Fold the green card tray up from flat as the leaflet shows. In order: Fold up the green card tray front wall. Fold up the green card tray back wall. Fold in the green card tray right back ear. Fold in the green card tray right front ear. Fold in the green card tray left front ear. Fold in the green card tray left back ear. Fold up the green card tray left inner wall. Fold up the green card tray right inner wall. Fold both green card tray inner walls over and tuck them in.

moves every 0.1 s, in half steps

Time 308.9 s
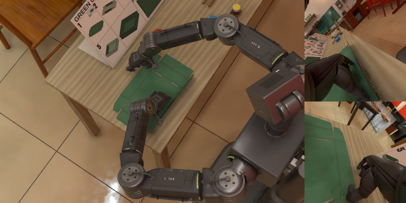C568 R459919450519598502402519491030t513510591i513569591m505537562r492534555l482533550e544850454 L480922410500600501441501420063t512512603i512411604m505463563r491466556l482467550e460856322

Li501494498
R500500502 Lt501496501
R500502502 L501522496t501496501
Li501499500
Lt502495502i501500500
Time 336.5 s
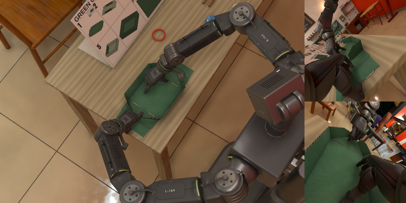C568 R473922432497600499412497453064t513485600i513588604m505537562r492534555l482533550e559851465 L453924393510599511434515426031t513490591i513431591m505463563r492466556l482467550e462862310

Rt503501501
Rt503501501 L505510505
Rt502501501
hold
Rt499502500 Lt501499500
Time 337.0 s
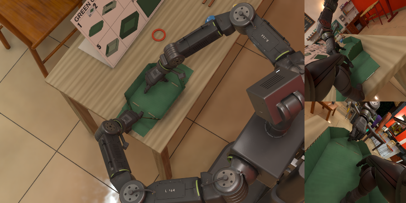C568 R473922432497600499412497453065t513484600i513588604m505537562r492534555l482533550e559851465 L453924393510599511434515426031t512491591i513431591m505463563r492466556l482467550e462862310

Rt503502501
L505506507
Rt503501501 L507502507
Rt502501500 L507498507t501498500
Rt501502500 L507492507
Rt503502501 L507486507
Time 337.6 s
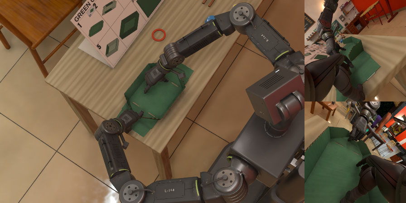C568 R473922432497600499412497453065t513484599i513587604m505537562r492534555l482533550e560851465 L453923393510599511434515426032t513492592i513431591m505463563r492466556l482467550e462862310

L507482507t500496499
Rt502501501 L507480509
Rt500502501 L509480511t499495498
Rt502502501 L512478514
L516478516t499494497
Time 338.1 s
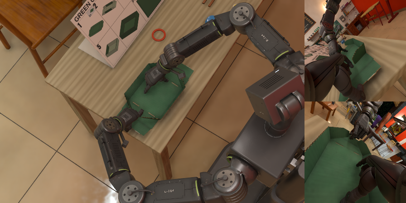C568 R473922432497600499412497453065t513484600i513587604m505537562r492534555l482533550e560851465 L453920394510599511434515426033t514493592i513431591m505463563r492466556l482467550e461860309

Rt502502501 L518478519502500498500
Rt501503501 L517480523503500496500t498493497
Rt500504501 L519482525505500495500
Rt503504502 L519486525
L520488527505500495500
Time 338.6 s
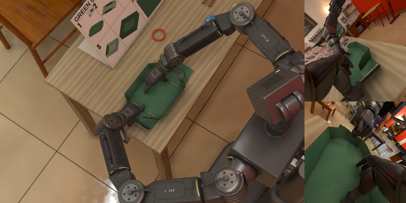C568 R473922432497600499412497453064t512485600i513587604m505537562r492534555l482533550e560851465 L456915397512598513434518427027t513486590i513431591m505463563r492466556l482467550e461859310

Rt502504502 L518490527507500493500t499500499
Rt501504501 L517492523507500493500t499502500
Rt503504501 L516494518507500493500t499503500
L512498514t500503500
Rt502504502 Lt500503500
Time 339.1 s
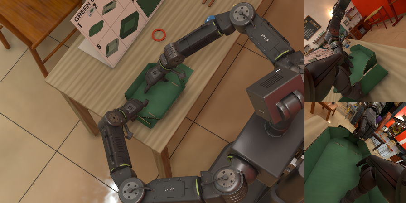C568 R473922432497600499412497453064t513485600i513588604m505537562r492534555l482533550e560851465 L460913402516597517435524428028t512488590i513431591m505463563r492466556l482467550e461861312

Rt501503501
Rt499502501 Lt500502500
Rt503501501
Lt501502499
Rt502501501
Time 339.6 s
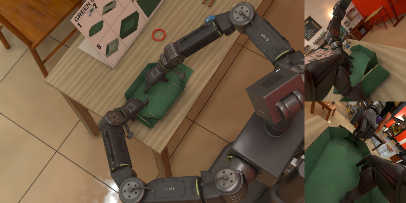C568 R473922432497600499412497453065t513484600i513587604m505537562r492534555l482533550e560851465 L460913402516597518435524428031t512490591i513431591m505463563r492466556l482467550e461861312

L498504500
Rt498502500i501488503 L495516493t501501499
Rt502502501 L492530487
Rt502503501 L492542487e504514501
Rt501503501 L493542493t500500499e505514507
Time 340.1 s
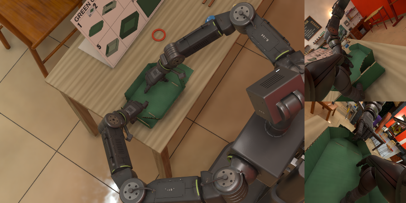C568 R473922432497600499412497453065t513484600i513587604m505537562r492534555l482533550e560851465 L459917401517597518435524428031t513491591i513431591m505463563r492466556l482467550e462863312

Rt499503501 L498526500e503508508
Rt503503501 L503506506e501502506
L507484509e497492504
Rt502503501 L510468514
Rt501502501 L516460518t499500499
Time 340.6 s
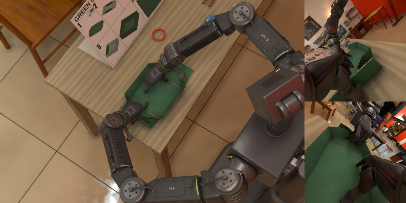C568 R473922432497600499412497453064t513485600i513587604m505537562r492534555l482533550e560850465 L459918401516597518435524428031t513491591i513431591m505463563r492466556l482467550e462862313

Rt499502501 L519458525
Rt503501501 L524462532
Rt503501501 L525468536
L527476538
Rt502502501 L525484536
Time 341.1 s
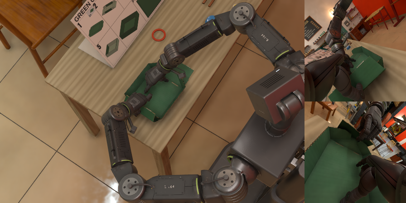C568 R473922432497600499412497453065t513484600i513587604m505537562r492534555l482533550e560850465 L464910407516597518435524427031t513491591i513431591m505463563r492466556l482467550e461859316

Rt501503501 L524490532
Rt499503501 L517492525
Rt503503501 L505484507t500499499e498490502
Rt503503501 L493470491m500501499e493478491
L487452480m500500499
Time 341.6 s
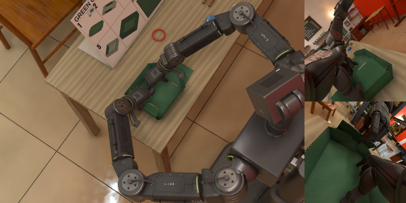C568 R473922432497600499412497453064t513485600i513587604m505537562r492534555l482533550e560850465 L467907411516597518435524427030t513490591i513431591m505463563r492466556l482467550e460858318

Rt501503502 L488444482
L491458489
Rt499502501 L497478495t500501500
Rt502502501 L498494498
hold
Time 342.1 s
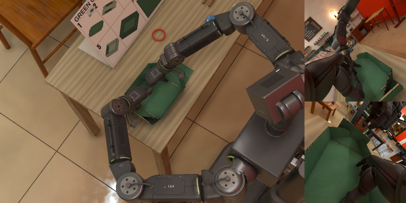C568 R474922432497600499412497453064t513485600i513587604m505537562r492534555l482533550e560850465 L465899409516597518435524428030t513490591i513431591m505463562r492466556l482467550e459854315

Rt501502501
Rt503503501
Rt502503501
Rt500504501 Lt500501501i499499502
Rt499504502 Lt501504507i499494509
Rt503504502 Lt502510512i499487513
Lt501516511i501484509
Rt502504501 Lt499516505i501488503
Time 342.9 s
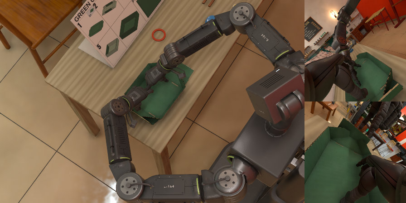C568 R474922432497600499412497453064t513485600i513588604m505537562r492534555l482533550e560850465 L465899408516597518435524428048t514500602i512417604m505463562r492466556l482467550e459854315

Rt499505501 Lt499510501i501494500
Rt502505502 Lt499504500
Rt502504502
Rt501503501
Rt499503501
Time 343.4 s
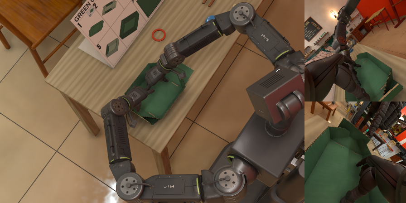C568 R474922432497600499412497453064t513485600i513588604m505537562r492534555l482533550e560850465 L465899408516597518435524428061t513510603i513411604m505463562r492466556l482467550e459854315

Rt503503501 Lt500501500
Rt503502501
Rt502501501
hold
Rt500501501
Rt499502501
Rt502502501
hold
R506514501t501507504i501488503
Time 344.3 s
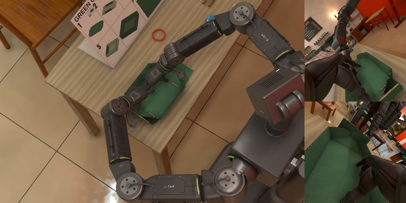C568 R474922432497600499412497453065t513485600i513587604m505537562r492534555l482533550e560850465 L465899408516597518435524428061t513511603i513411604m505463562r492466556l482467550e459854315

R506486501t500513503i500486494
R506456501t500516499i500484490
R506426503t499515497i500484487
R508406503t500511491i500498494
R520414513500494500500i500499497
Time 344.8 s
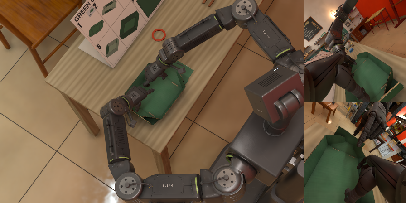C568 R474913433500600500412500453038t513503599i513570593m505537562r492534555l482533550e561845467 L464899409517597518435524428061t513511603i513411604m505463562r492466556l482467550e459854315

R537436527498488502500t500505493e543474522 L504500501500498502500
R560464549495480503500t500503497i500500499 L504506513494486503500
R578486565493474505500t500510500i501491498m500500499r500500499l500500499 L506512527489472507500
R590498577493468505500t500501499i500499499m499500500r500501500l501500500 L507514535485462508500
R594504580493466507500t500504498i501496499m500500499 L507516537482458510500e498470528
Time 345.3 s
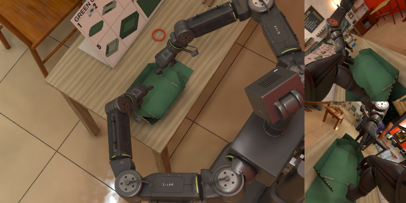C568 R488905444497600497421495439027t513511593i513566591m505537562r492534555l482533550e575844473 L465901413511599513447517417061t513511603i513411604m505463562r492466556l482467550e459852316

R588510575493466507500t500498497i500504500m500500501r500500501 L507516537482458510500e497460536
R574520563493466507500 L505518537482458510500
R550538543493466507500 L505518535484458510500
R529550524493466507500 L505520535487462508500
R513562508493466507500 L504528527489470507500
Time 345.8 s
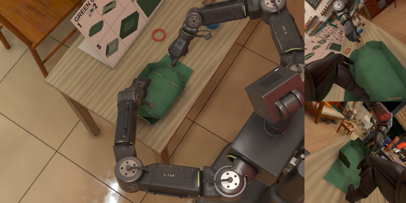C568 R499911455492599490438488422029t513510591i513569591m505537563r492534556l483533550e587852474 L466905420502600503473503404061t513511603i513411604m505463562r492466556l482467550e459844324

R506560501493470505500 L504532517491478505500
R502544498495480503500e475526488 L503524506
L502514500
hold
hold
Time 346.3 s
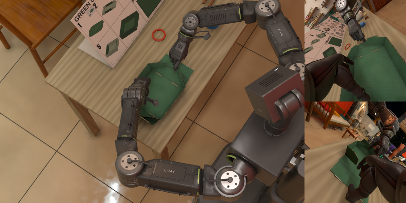C568 R500918455492599486448484416029t513510591i513569591m505537563r492534556l483533550e583857473 L466909422501600500480500402061t513511603i513411604m505463562r492466556l482467550e459843328

hold
hold
hold
L502498498
R500498498 L503496496
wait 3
R500500498
hold
hold
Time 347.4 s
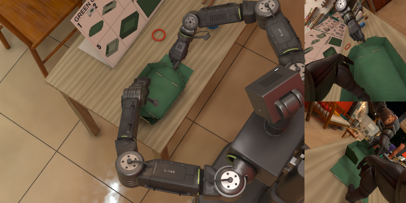C568 R499918455492599487448484416029t513510591i513569591m505537563r492534556l483533550e583857473 L466909422501600500480500402061t513511603i513411604m505463562r492466556l482467550e459843328

hold
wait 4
R500506498 L502522498
R500514498 L500544498
R498522498 L500564498
R498524498 L500566498
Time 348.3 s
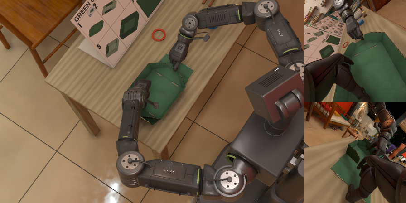C568 R499921455492599487448484416029t513510591i513569591m505537563r492534556l483533550e582858472 L466916422501600500480500402061t513511603i513411604m505463562r492466556l482467550e460847329

R500520498 L501556496
R501518496 L501542496
R501514496 L500528498
R499512496 L502524498e504510513
R495508493
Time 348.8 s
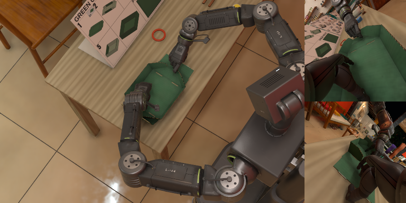C568 R499924454492599487448484416029t513510591i513569591m505537563r492534556l483533550e581860471 L466922422501600501480501402063t512512602i512411604m505463562r492466556l482467550e461851330

R491506489500498500500 Lt500498501
R490506486 Lt501497501
R490506486t499499500 Lt501496501
R491506489 Li502500500
Lt502495502
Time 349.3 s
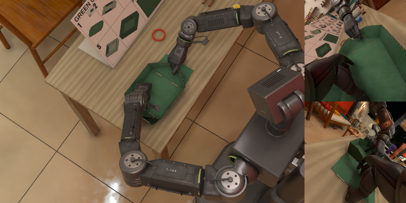C568 R498924453492599487448485416031t513508591i513569591m505537563r492534556l483533550e580861471 L466922422500600501480501402064t512513602i512411603m505463562r492466556l482467550e461851331

Lt502494502
hold
Rt499502500 Lt502493502i503501500
hold
Rt499503500 Lt503492503i503502501
Li503504502
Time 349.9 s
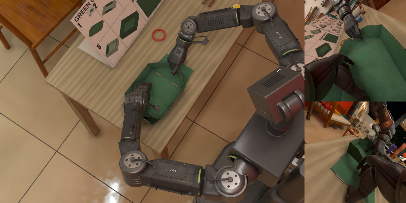C568 R498924453492599488448485416032t514508591i513569591m505537563r492534556l483533550e580860471 L466922422500600501480501402064t512513602i513411603m505463562r492466556l482467550e461851331

R495504495t498504499 Lt502491503i502507503
R495498493 L501524496t502491503i502508503
R495492493 Lt502490503i502510503
R495486491t497504499 Li502511503
R493482491 Lt502489503i502511503
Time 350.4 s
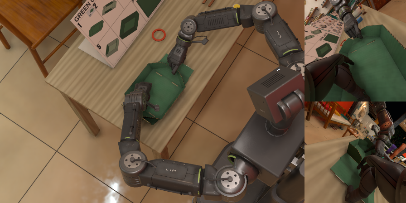C568 R498922453492599487448485416032t513508592i513569591m505537563r492534556l483533550e580860471 L466922422501600501480502402063t513513602i513412604m505463562r492466556l482467550e461851330

R493480491t497505498 Li502512503
R491480489 Lt502488504i502513503
R490478486t497506497 Lt502487504
R488478484 Lt502486504
R484480482t497507497
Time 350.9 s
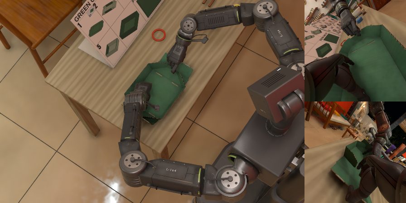C568 R497918452492599487448485416031t513509591i513569591m505537563r492534556l483533550e580858472 L466922422500600502480502402063t513513602i513412604m505463562r492466556l482467550e461851330

R483480477498500502500 Lt502486504
R481482477496500501500e488492500 Lt502485504
R483484475494500503500
R481488475494498503500t498502499 Lt502484504
R481490475491500505500t499500499
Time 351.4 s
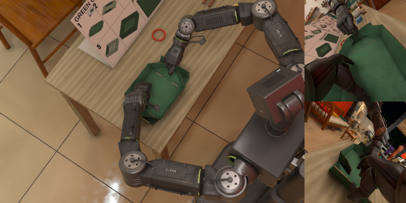C568 R494914447490598484449482416025t511514589i513569591m505537563r492534556l483533550e579857472 L465922422501600501480501402063t513512603i513411604m505463562r492466556l482467550e461851331

R481490477491500505500t500498500
R483492479491500505500t500497500 Lt501484504
R486496482t501497500
R489498488495500503500t501497500 Lt501483504
hold
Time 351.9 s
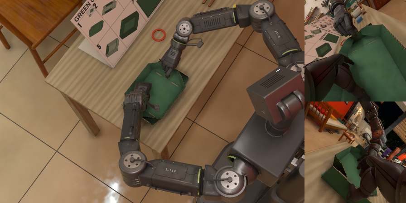C568 R491912443487597480449476417029t512511590i513569591m505537563r492534556l483533550e577858471 L465922422501600501480501402062t513512603i513411604m505463562r492466556l482467550e461851331

Rt501498500
Rt501498500 Lt501482504
hold
hold
Lt501482504
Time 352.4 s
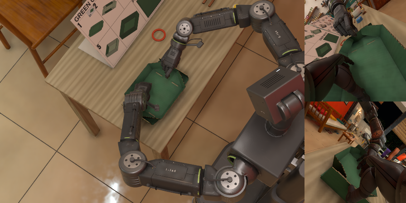C568 R491912443487597479449476417031t513509591i513569591m505537563r492534556l483533550e577858471 L465922422501600501480501402062t513512603i513411604m505463562r492466556l482467550e461851331

Lt501481504
R498504500
hold
Rt501500499 Li501514503
hold
hold
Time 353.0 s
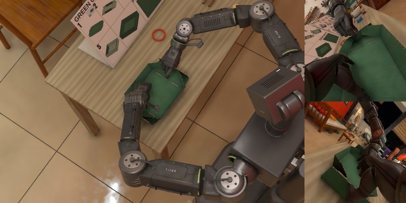C568 R491913443487597479449476417030t513509591i513569591m505537563r492534556l483533550e577859471 L466922422500600501480501402062t513512603i513411603m505463562r492466556l482467550e461851331

Rt500500499
R500504502 Lt500482504
R503518508
R506532513
R506542513
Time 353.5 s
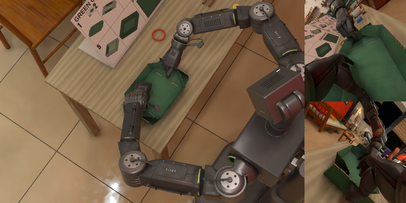C568 R492915444487597479449476417030t513510591i513569591m505537563r492534556l483533550e577860471 L466922422500600501480501402062t513512603i513411603m505463562r492466556l482467550e461851331

R503542506
R498528500
R495508493
R491486489e492484503
R490470486e493478505
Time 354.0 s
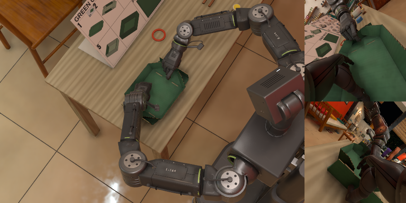C568 R492919444487597479449476417031t513509591i513569591m505537563r492534556l483533550e577862470 L466922422500600501480501402062t512512603i513411604m505463562r492466556l482467550e461851331

R485460480t500501499
R481456475 Li501513503
R476458468
R473464464
R469474459 L501524496
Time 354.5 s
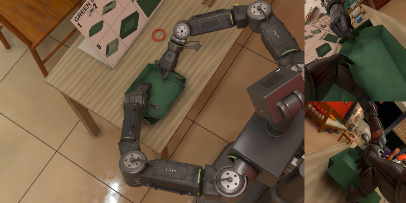C568 R488911440487597480449476417030t513509591i513569591m505537563r492534556l483533550e575858470 L466922422500600501480501402062t512512603i513411603m505463562r492466556l482467550e461851331

R469484459m500500499
R473492464t499501499
R482494473
R495486493m500499499
R510472518
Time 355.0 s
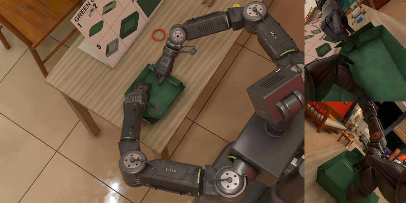C568 R484907434487597480449476417029t512511590i513569591m505537562r492534556l483533550e570857469 L466922422501600501480501402062t513512603i513411603m505463562r492466556l482467550e461851331

R530460547e536476517
R545458565e550474521
R558468579t500499500e558480520
R558482579t501499500e556490516
R542494558e539496509
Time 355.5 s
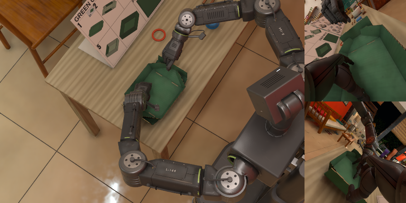C568 R494901448486597480449475417029t513510591i513569591m505537562r492534556l483533550e580853473 L466922422501600501480501402062t512512603i513411603m505463562r492466556l482467550e461851331

Re518498504
Lt501482504
hold
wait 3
Rt500498503i499503505
Rt503493509i499509511
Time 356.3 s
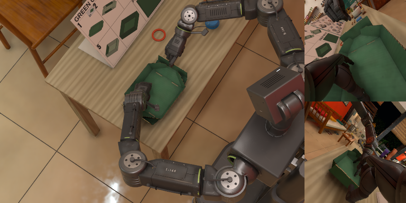C568 R496901450487597479449476417031t513510591i513570592m505537562r492534556l483533550e583852474 L466922422501600501480501402062t513512603i513411603m505463562r492466556l482467550e461851331

Rt500487512i499515512
Rt499483509i501513508
Rt499488504i501510502
Rt500493500 Lt501483504
Rt499497500
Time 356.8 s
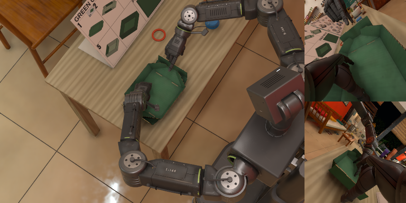C568 R496901450487597479449476417059t514491603i513588604m505537562r492534556l483533550e583852474 L466922422501600501480501402062t513512603i513411603m505463562r492466556l482467550e461851331

hold
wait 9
Rt500505501i500498500 L501484496t501486503i501514504
Rt500511501i500493501 L499444494t500489502i500516502
Rt500515501i500488501 L499404496t500488501i500517501
R504498499t500512500i500490500 L499382494502502500500t499492499e491440479
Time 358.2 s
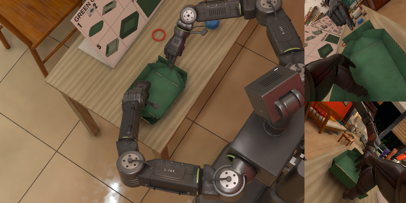C568 R495901450487597479449476417049t512497605i513581606m505537562r492534556l483533550e583852474 L465918422501600500480500402044t513501605i513425606m505463562r492466556l482467550e460847329

R511498508t500511500 L492396473504508499500t500491499i500507499
R515500520500502500500t500513500i499493499 L479424449508514497500t500489500i500511500
R516504530500504500500t500513500i499490500 L461458418511522493500t500488500i500512500
R514506530500506500500t500510500i500489500 L446484396515526492500t500489500i500505500
R513510524500506500500t500498500i500494500 L438498382517530492500t500498500
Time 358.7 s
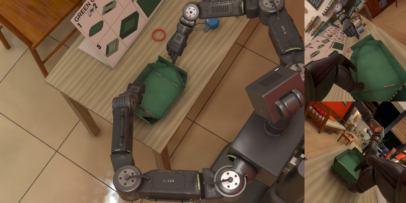C568 R497901454487597479448475418022t512517605i512566606m505537562r492534556l483533550e585853474 L461901413502600505472505404022t513486605i513440605m505463562r492466556l482467550e458844314

R510512518500506500500t501508498i501489498m500500499r500500499l500500499 L434504380517532492500t501489498i502514497m500500499r500500498l500500499e512540401
R506514513t500501500i500496500m500500501l499500500 L443512391517534492500t500499500i500502500m500500501r500500499e512534429
R505516509500506500500t501505499i501493499m500500501 L456524413518534490500t500497500i500502500m500500501
R502520502t501517495i502482494m500500498r500500498l500500498 L477540448518534490500t501486496i501511496m500500499r500500499l500500499
R501524496498506502500t500503499i500496499m500501500r500500501l501500500 L495550481518530490500t499500500i499497500m501500500r500500501l500500501
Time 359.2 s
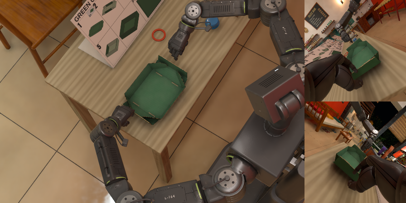C568 R499904457486597480444475421006t513525603i514551604m505536562r492534555l482533550e587854474 L449904391512598517450520416008t513476604i514448604m505463562r492466555l482467549e461852299

R497526492t499495502i499506502m500500501r500500501 L504540499513522494500i499494501m500500501
R497524492500506502500t499490503 Lt499507502m500500501
R497516494 Lt500503501
R501508494500502500500i500502500
hold
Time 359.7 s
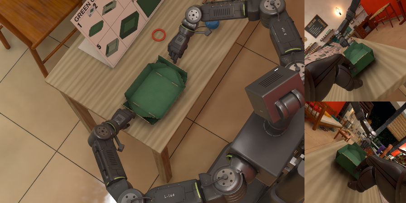C568 R498909456485597480442474422013t512521605i513557606m505536563r492534555l482533550e587856474 L450909391516596521442527423014t512479604i513442605m505463563r492466556l482467550e461856302

hold
hold
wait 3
R502496498
hold
hold
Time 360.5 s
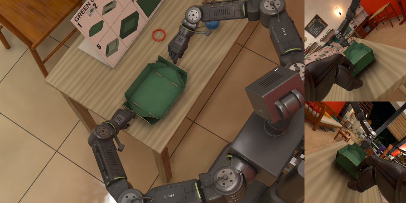C568 R498909456485597479442474422013t512521605i513557605m505536563r492534555l482533550e587856474 L450909391516596521442527423014t512479605i513442605m505463563r492466556l482467550e461856302

hold
R499496492500500502500 L506498503
R496496485495500503500 L509498507502500498500
R492496483489500509500e496506497 L514496514511500493500
R490498482482500512500 L518496519518500486500
R487502480480500515500 L519498523523500483500
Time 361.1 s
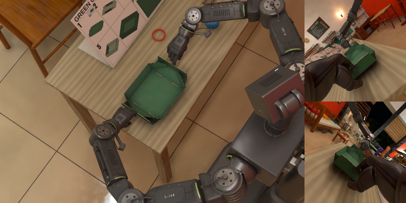C568 R496908454481595474443468424013t512521605i513557605m505536563r492534555l482533550e587857473 L451908393519595526443532424014t512479605i513442605m505463563r492466556l482467550e461858302

R483506475477500519500 L521502525523500481500
R482508473475500521500 L522506527525500481500i499500501
R480510471473500520500 L522510527527500480500
R482512471475500519500i499501500 L523514525527498482500
R484518473478502515500e487556476 L521518523522498485500
